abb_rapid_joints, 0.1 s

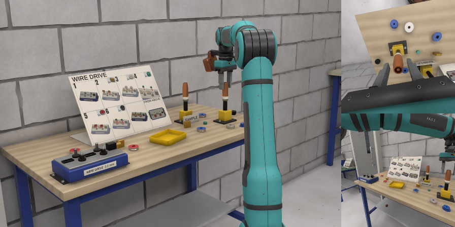R joints 25 12 83 0 85 -43, 716 -298 170, 1 0 -100, -32 95 0, 46. Camera -772 704 517, 87 -42 -26, -44 -90 -3
MoveAbsJ [24.5,11.6,82.7,0.3,85.0,-43.1], vmax, fine, tool0;
g_MoveTo 46.0;

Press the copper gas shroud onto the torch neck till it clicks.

MoveAbsJ [24.6,11.2,78.4,0.4,89.9,-43.2], vmax, fine, tool0;
